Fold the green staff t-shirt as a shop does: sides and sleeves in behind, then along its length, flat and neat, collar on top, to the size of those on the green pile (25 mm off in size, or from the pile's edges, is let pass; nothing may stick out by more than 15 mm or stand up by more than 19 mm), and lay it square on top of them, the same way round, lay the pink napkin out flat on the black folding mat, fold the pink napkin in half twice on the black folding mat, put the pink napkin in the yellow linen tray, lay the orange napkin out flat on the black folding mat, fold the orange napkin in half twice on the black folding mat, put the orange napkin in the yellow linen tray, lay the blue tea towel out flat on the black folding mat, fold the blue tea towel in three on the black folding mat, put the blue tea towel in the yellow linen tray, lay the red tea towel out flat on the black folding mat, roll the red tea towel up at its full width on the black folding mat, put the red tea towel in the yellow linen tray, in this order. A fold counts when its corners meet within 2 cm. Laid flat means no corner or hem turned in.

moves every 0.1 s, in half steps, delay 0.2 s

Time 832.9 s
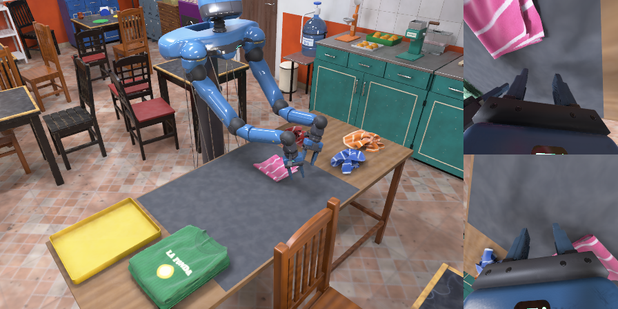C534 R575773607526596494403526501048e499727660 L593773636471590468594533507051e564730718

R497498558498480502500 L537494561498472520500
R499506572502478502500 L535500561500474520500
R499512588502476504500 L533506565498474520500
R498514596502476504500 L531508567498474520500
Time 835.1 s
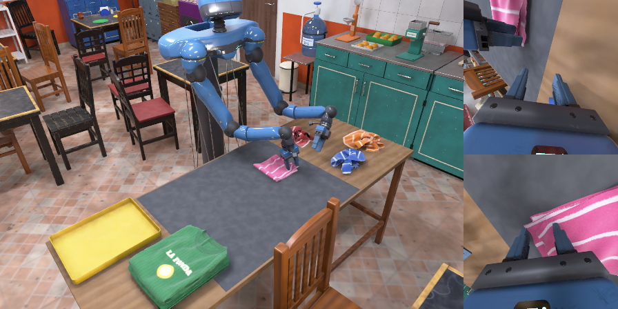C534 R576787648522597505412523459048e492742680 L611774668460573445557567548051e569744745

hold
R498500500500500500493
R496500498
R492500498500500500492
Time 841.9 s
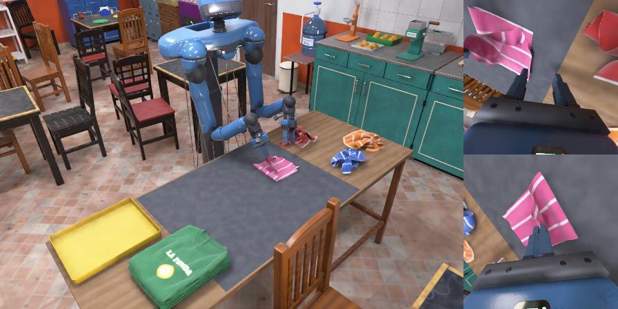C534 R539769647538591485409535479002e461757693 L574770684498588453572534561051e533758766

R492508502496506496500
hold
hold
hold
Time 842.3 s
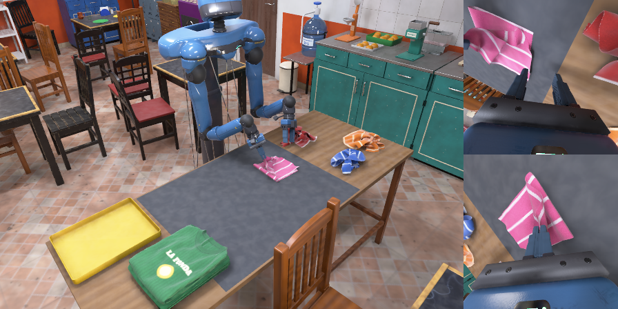C534 R536772649540589480409537482002e454758698 L574770684498588453572534561051e533758766

R500500500
L498500500500500502484
R504496500502498500500 L496504490504502506500
R510492500504496500500 L494512476508506508468
R514488500504496500500 L489520458510506510500
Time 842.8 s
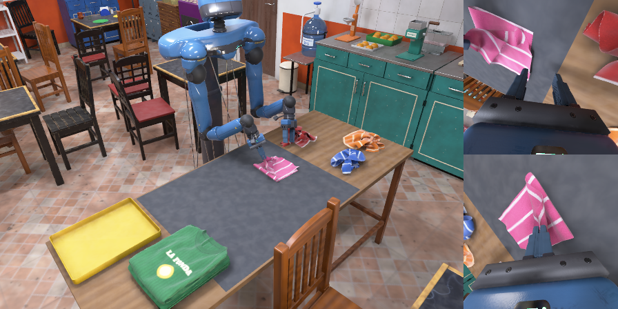C534 R536772648540589480409537482002e454758698 L574770684497588453571535561051e533758766

R516486500504496498500 L483526448510506512467
R514488500504494498500 L479528450508506512500
R510490500504494500500 L475530458506504510500
R506494502504498500500 L475530468504502506500
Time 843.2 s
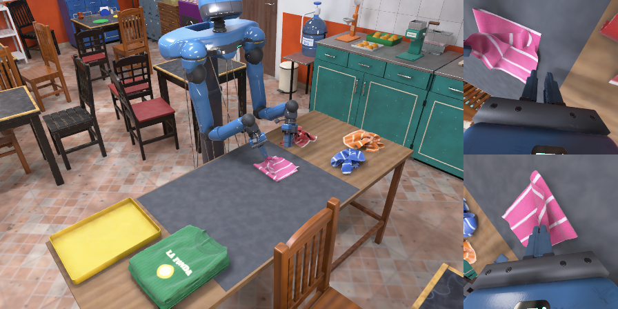C534 R539770649541590484409538481002e457758696 L571774675488591460571536560011e538757758

R502498502 L478528476
L480530480
L480532482
L484528486
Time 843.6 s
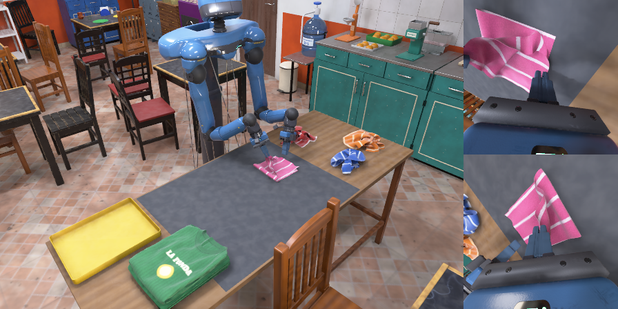C534 R540769649542590487410539480002e459757695 L566781668483591463571537560003e539756754

L490520492
L494512500
L496506508
R500498502 L494502512
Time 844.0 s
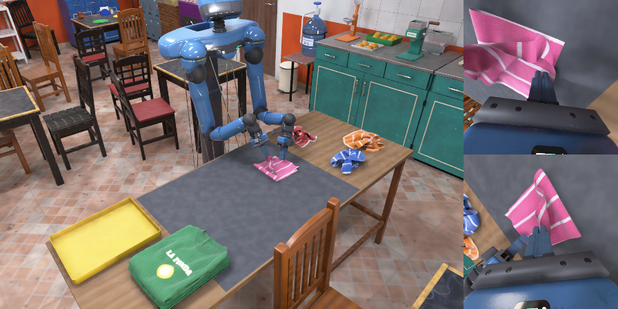C534 R540769649542590487410539480002e459757695 L563787664483591463571537560003e538756754

R502498502 L492500516
R504498504 L492500520
R508500504 L492498526
R508498504 L488500530
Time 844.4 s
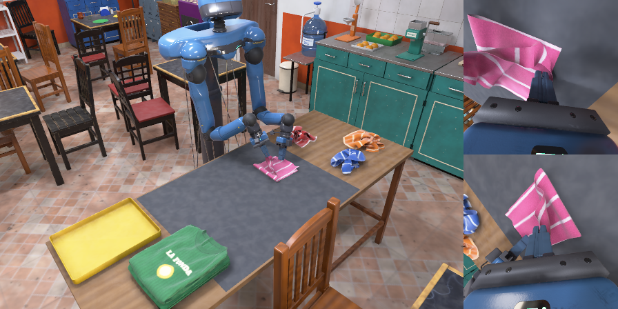C534 R541769649542590487410539480002e459757695 L561788667483591463571537560003e536757757

R508498506 L486500530
R506498506 L488500530
R506498504 L490500526
R504498502 L492500520
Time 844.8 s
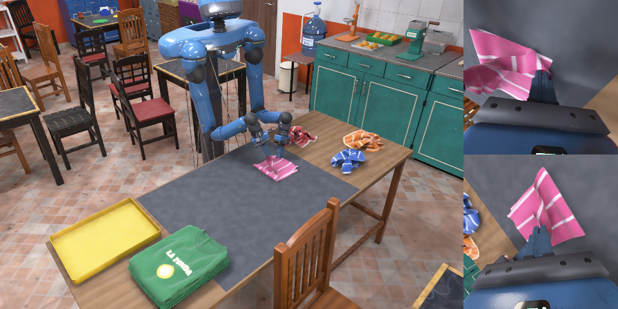C534 R542768650542590487410539480002e460757694 L559788673483591463571537560003e533758762

R504500502 L494500514
L496504508
L496508502
hold
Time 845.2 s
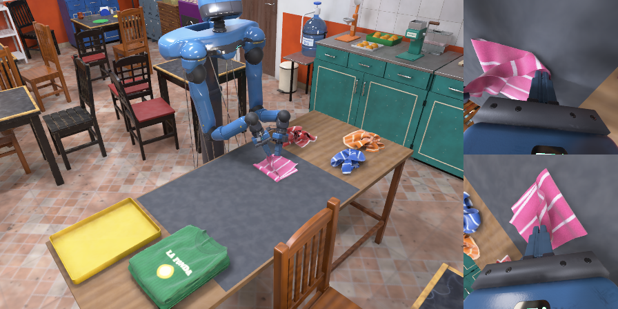C534 R543768651542590487410539480002e461757694 L557788677483591463571537560003e531758767

L500500502
L504490504
L508478504
L512464504
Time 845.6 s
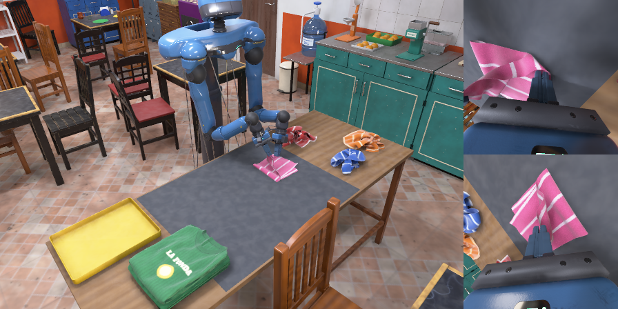C534 R544768651542590487410539480002e461757694 L557789678483591463571537560003e531758767

L516456506
L514462506
L510472504
L506484502
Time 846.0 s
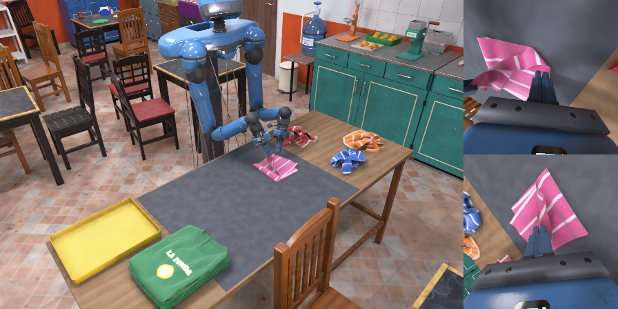C534 R544768651542590487410539480002e461757694 L559782679483591463571537560003e532758765

hold
hold
hold
L520498486510504496514
L542496473520506492528
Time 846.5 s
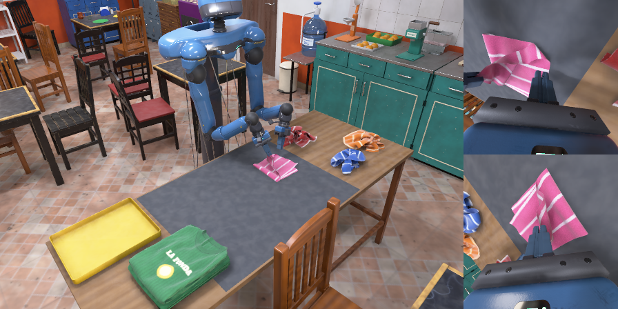C534 R543768651542590487410539480002e461757694 L561778680483591463571537560003e533758764

L561494459524508490500
L569496449524508488527
L563506443522508488500
L551520441522508486509
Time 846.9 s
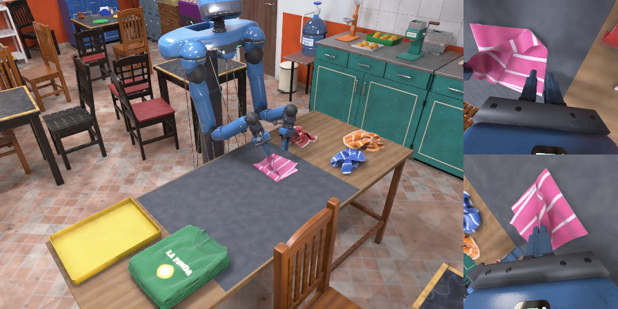C534 R543768651542590487410539480002e461757694 L569778674486596475575527561027e540755752

L539528449522508486500
L527532460522508488500
L514532476512504492500
L504530492
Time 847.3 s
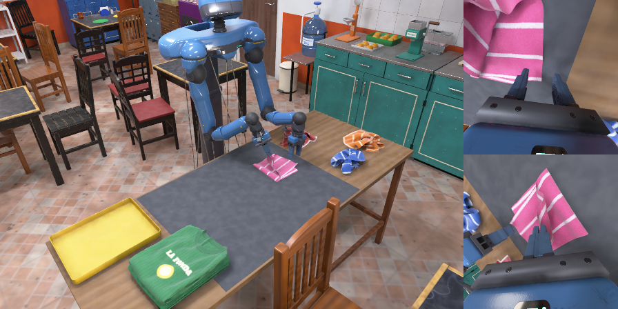C534 R544768651542590487410539480002e461757694 L581781662494600493580509559048e549747734

L498528502
L498526504
L500520500
L500514500
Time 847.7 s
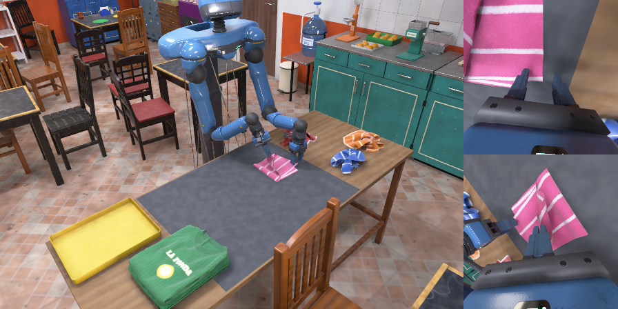C534 R544768650542590487410539480002e461757694 L582788659497600499581503558048e549745730

hold
hold
L500504500502500500494
R500500500
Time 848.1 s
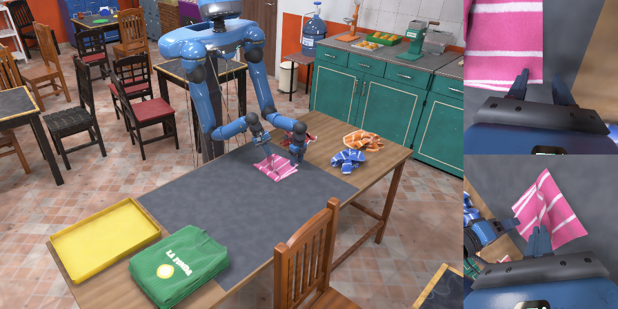C534 R543768651542590487410539480002e461757694 L582791659497600498581503558048e549745731

hold
hold
L500504502500500498493
L498504500
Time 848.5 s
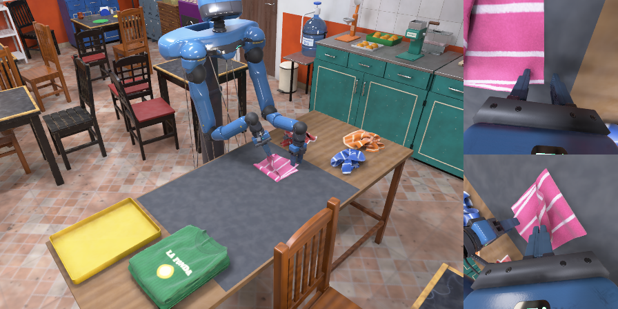C534 R543768651542590487410539480002e461757694 L582791659497600498582503558042e549745730

L496504498502500500494
L494504498
L494504498500500500490
L494504498500500500490
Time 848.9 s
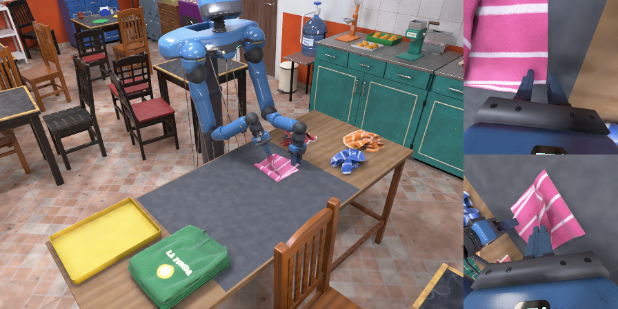C534 R543768651542590487410539480002e461757694 L582791658497600498582503558030e549745730

L494504498502500498495
L494504496
L494504496500500500494
L494504496
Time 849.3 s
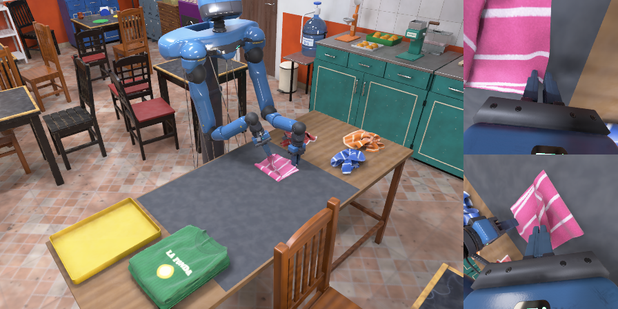C534 R543768651542590487410539480002e461757694 L581791658498600498582503558015e548745730

L492504496502500500495
L492504496
L494502498
L496502498
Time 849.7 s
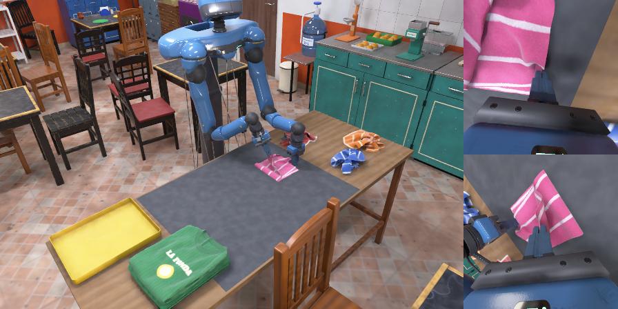C534 R543768651542590487410539480002e461757694 L579791656498600499582503558000e548744729

hold
hold
hold
hold
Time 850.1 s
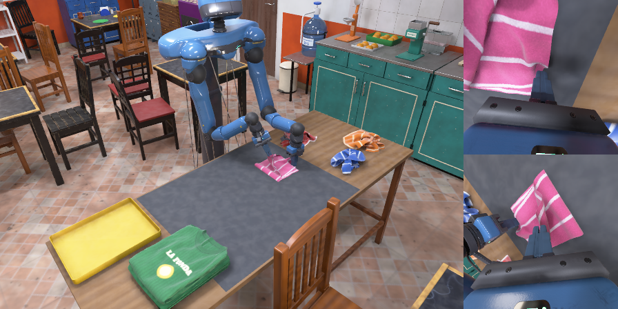C534 R543768651542590487410539480002e461757694 L579791656498600499582502558000e548744729

L498494502
L498484502502500498500
L498476500
L498472500502500498519
L496476500
L496484498500500498537
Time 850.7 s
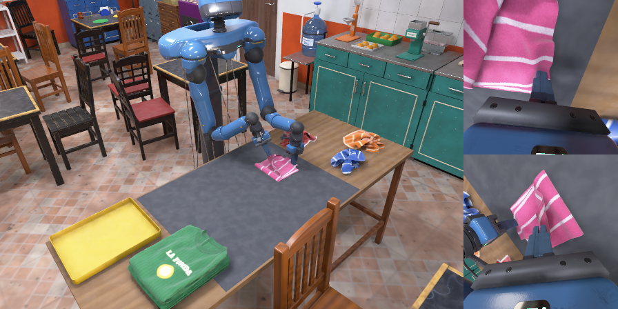C534 R543768651542590487410539480002e461757694 L578788656499600500582501558000e547744728

L496486498
L496488498500500500540
L498492496500500500540
L498496498500500500528
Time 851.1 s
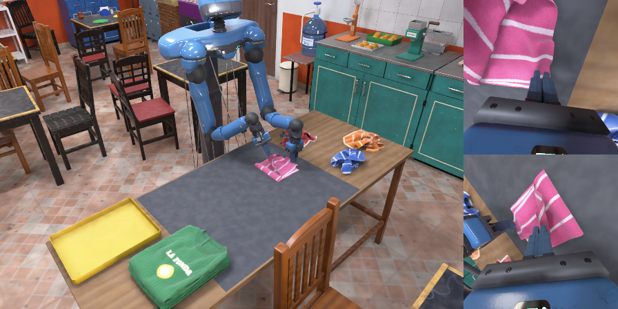C534 R543768651542590487410539480002e461757694 L578784656500600500582500558014e547743727

hold
L500498500
hold
hold
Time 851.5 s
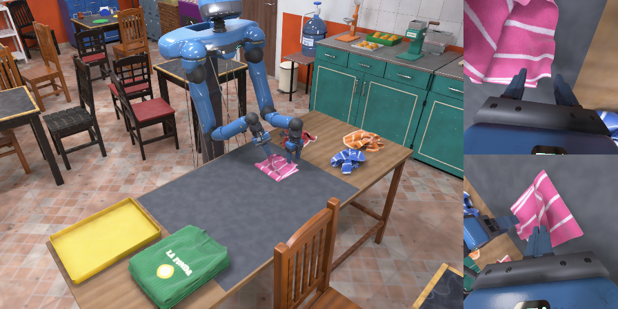C534 R543768651542590487410539480002e461757694 L577782655500600500582500558056e547743727

L514514514500496502494
L526528524500492502500
L518530518
L506526508500498500504
L500522502
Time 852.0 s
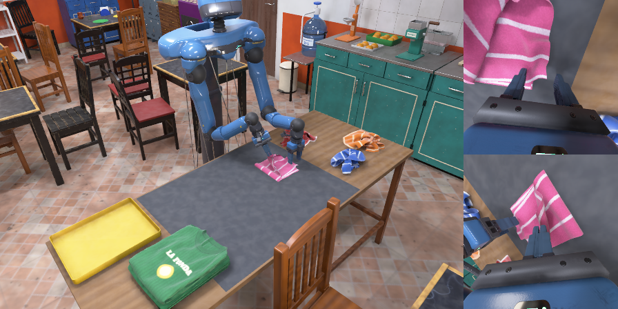C534 R543768651542590487410539480002e461757694 L580785658499600500580500560056e548744729

L500518498
L500514500
L500510500
L500510500500500500495
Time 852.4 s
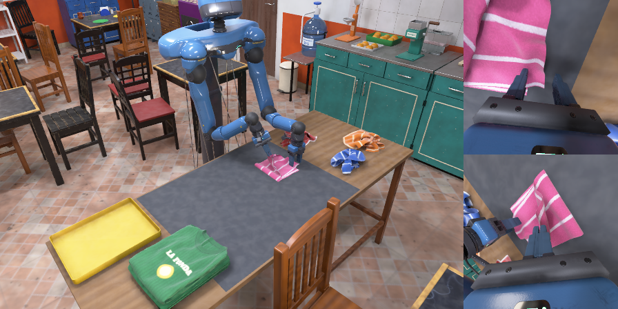C534 R543768651542590487410539480002e461757694 L581791659499600500580501561050e548745730

hold
hold
L500510502502500498505
hold
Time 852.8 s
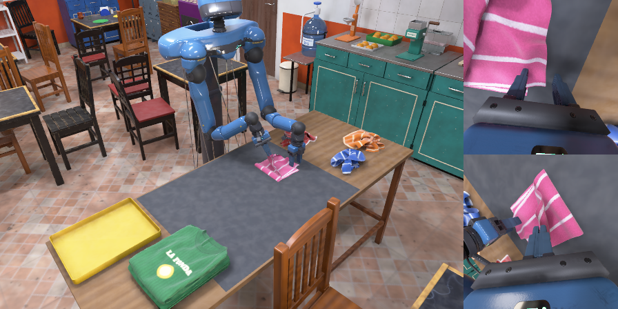C534 R543768651542590487410539480002e461757694 L581791659499600499580502561050e548745730

hold
L500510502502500498494
L498510500
L498510500502500498494
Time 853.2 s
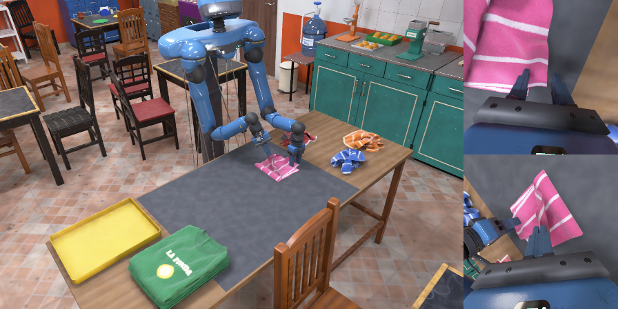C534 R543768651542590487410539480002e461757694 L581791658499600499580502560045e548745730

L496510498
L496510498502500500492
L496510496
L496508498502500498494
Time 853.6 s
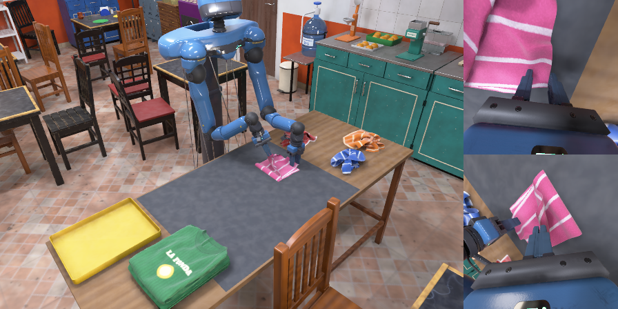C534 R543768651542590487410539480002e461757694 L580791658499600499580501560033e548745730

L496508498
L496510498502500500494
L494510496
L494510498502500500496
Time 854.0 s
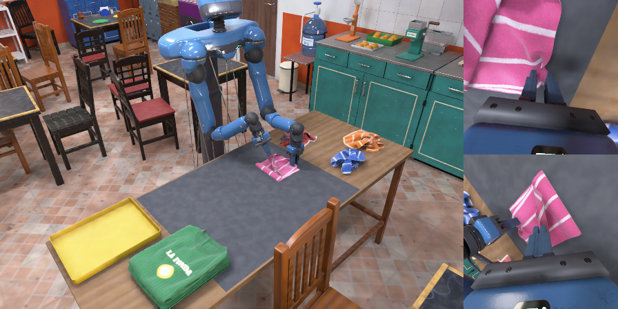C534 R543768651542590487410539480002e461757694 L579791657499600499580501560020e547745729

L494510496
L494510496502500500495
L492510496500500500495
hold
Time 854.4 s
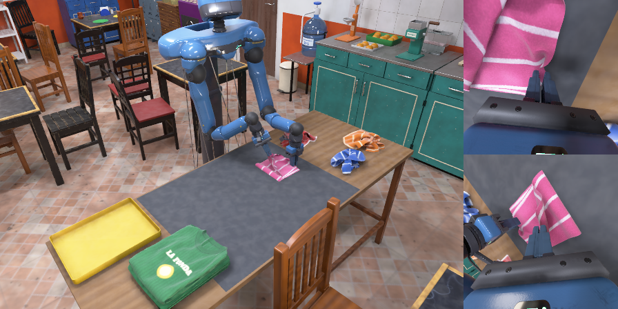C534 R543768651542590487410539480002e461757694 L578790656499600500580501560010e547744729

hold
hold
L496510500
hold
hold
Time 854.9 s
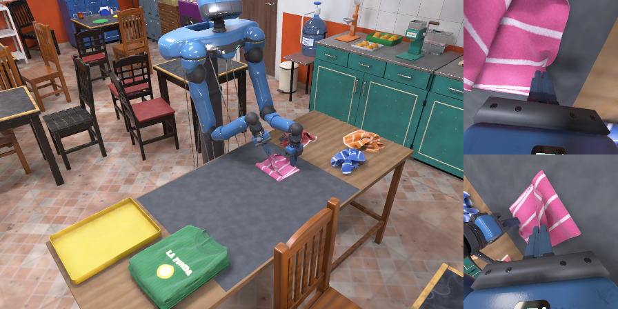C534 R543768651542590487410539480002e461757694 L577790655500600499580501560003e547744728

hold
L496498502496494500500
L496482502490490500500
L498458502488488500500
L498444504488488500500
